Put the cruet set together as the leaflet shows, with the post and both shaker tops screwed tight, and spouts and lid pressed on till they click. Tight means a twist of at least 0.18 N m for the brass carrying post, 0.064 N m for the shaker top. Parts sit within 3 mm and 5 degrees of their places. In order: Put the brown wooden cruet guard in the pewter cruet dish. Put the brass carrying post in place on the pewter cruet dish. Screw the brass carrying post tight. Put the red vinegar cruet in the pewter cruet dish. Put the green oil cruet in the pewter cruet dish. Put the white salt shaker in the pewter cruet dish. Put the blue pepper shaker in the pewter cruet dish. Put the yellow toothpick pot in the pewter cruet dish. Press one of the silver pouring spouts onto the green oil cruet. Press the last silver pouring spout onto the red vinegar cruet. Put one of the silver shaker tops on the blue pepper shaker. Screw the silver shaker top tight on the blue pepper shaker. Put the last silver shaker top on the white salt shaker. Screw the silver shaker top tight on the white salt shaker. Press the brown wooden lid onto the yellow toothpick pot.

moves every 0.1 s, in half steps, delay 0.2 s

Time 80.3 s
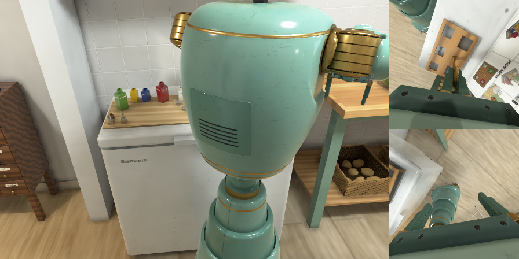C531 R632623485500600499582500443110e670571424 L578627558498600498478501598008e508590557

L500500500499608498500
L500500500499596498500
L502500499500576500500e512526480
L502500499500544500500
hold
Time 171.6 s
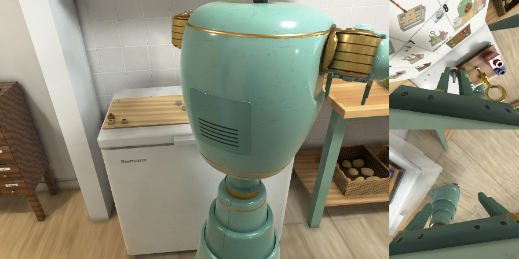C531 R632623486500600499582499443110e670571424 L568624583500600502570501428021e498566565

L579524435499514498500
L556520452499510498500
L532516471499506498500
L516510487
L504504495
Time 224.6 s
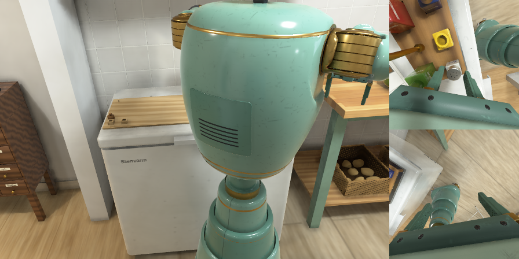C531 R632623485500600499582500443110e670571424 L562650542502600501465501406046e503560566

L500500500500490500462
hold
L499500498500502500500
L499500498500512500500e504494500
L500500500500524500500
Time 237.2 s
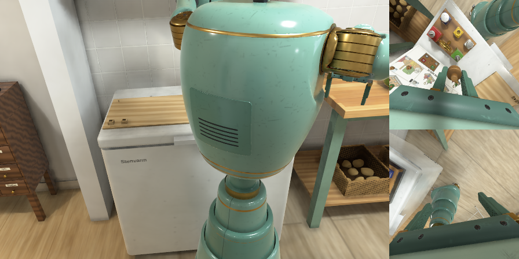C531 R632623485500600499582499443110e670571424 L568605560501600500419501442031e493543565

L535596443
L520604465
L509604484
L502594495
L497580499
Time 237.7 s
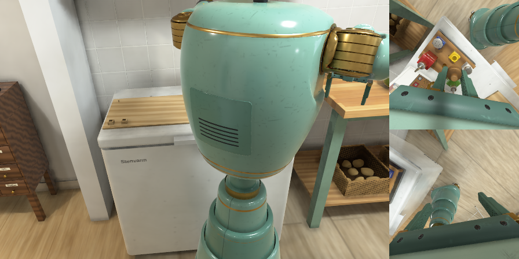C531 R632623485500600499582500443110e670571424 L580629544501600499418501442031e512554564

L495558503
L495540503
L496522502
L500510500
hold
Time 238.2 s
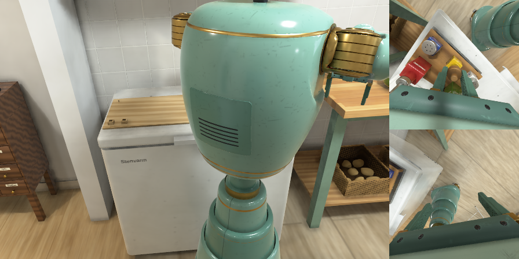C531 R632623485500600499582500443110e670571424 L579646544502600499419501442031e513567563

L500500500
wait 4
L499500498
hold
hold
L499498498
hold
hold
L500504500
L500508500
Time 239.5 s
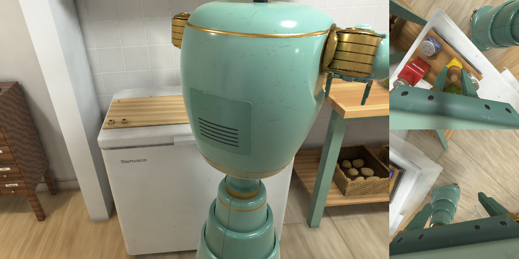C531 R632623485500600499582500443110e670571424 L579646543502600499418501442031e513568563

L500510500
L500508500
L497508499
L497508499
hold
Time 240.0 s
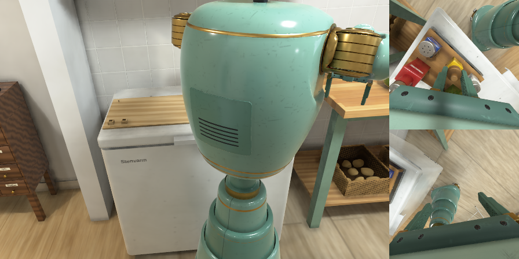C531 R632623485500600499582500443110e670571424 L580649543502600499418501442031e514569563

L500502500500502500500
hold
hold
L499500498
L497504499
L498508501
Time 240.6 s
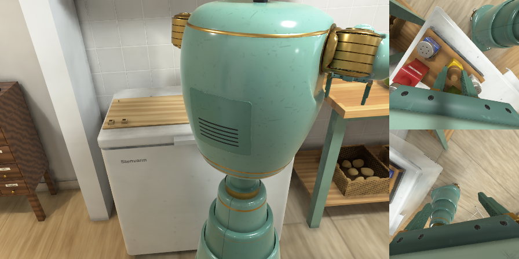C531 R632623485500600499582500443110e670571424 L579650543502600499418501443031e514570563

L498508501
L500508500
L499510498
hold
hold
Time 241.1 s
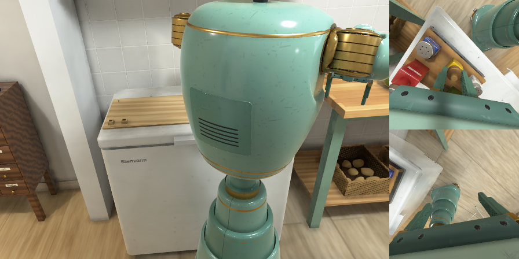C531 R632623485500600499582500443110e670571424 L580651544503600499418502443031e514571562

hold
L497502499
L497498499
L499492498
L499488498
L500490500
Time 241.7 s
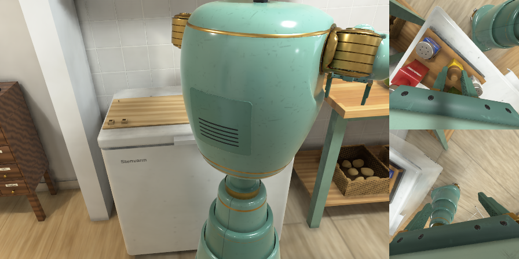C531 R632623486500600499582500443110e670571424 L580651543503600499418502443031e514571562

hold
hold
hold
L497502499
L496504497
L496506497
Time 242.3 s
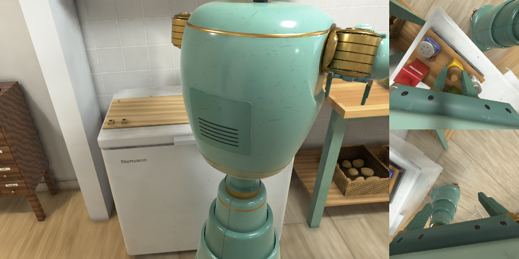C531 R632623486500600499582500443110e670571424 L580649544502600499418501443031e514570563

L496508497500500500514
L497506499500500500513
hold
hold
hold
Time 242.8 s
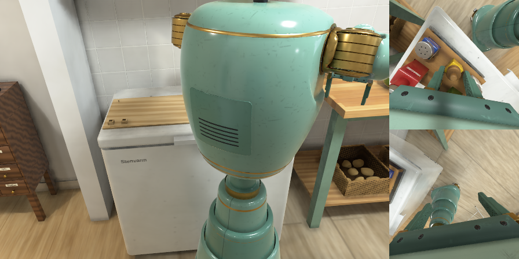C531 R632623485500600499582500443110e670571424 L579651543503600499418502443044e513571562

hold
L500486500
L499468498
L501436493
L502410483498500501540
L507406458499500503540
